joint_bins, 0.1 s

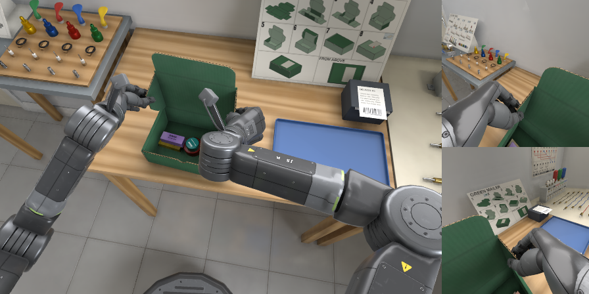R joints 91 38 -95 108 31 -89 155, 594 -167 973, 64 29 -71, 42 -91 0, 0, tips 17 37 125, 21 55 127, 4 50 124, -13 49 121, -28 49 109. L joints 51 13 -35 96 7 -81 93, 639 64 974, 45 -53 -72, -76 -65 -1, 0, tips 17 -36 125, 21 -54 127, 4 -49 124, -12 -45 120, -27 -49 109. Torso joints 270. Base. Camera 213 -151 1528, 46 3 -89, 4 -100 -1

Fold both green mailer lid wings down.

127 133 127 133 125 136 124 0 128 128 128 128 129 128 128 129 128 128 129 128 128 129 128 127 131 129 131 137 131 119 3 128 129 128 128 126 128 128 128 128 128 127 128 128 127 128 128 128 128 128
